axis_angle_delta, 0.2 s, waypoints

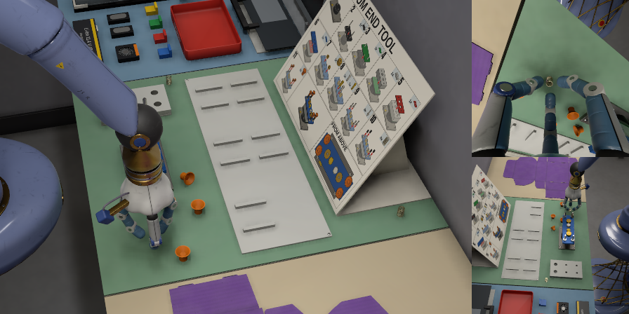R 366 -146 36, 0 0 -100, 3 100 0, 25, tips 0 -21 147, 18 10 146, -18 10 147. Base. Camera 231 -1067 1092, 22 69 -69, 95 -30 0

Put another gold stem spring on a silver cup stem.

position: 0.2 0.0 -1.6; rotation: -0.77 -0.61 0.20 0.2; gripper: 2.5; thumb: 0.0 0.0 0.0; index: 0.0 0.0 0.0; middle: 0.0 0.0 0.0
base: 0.0 0.0 0.0
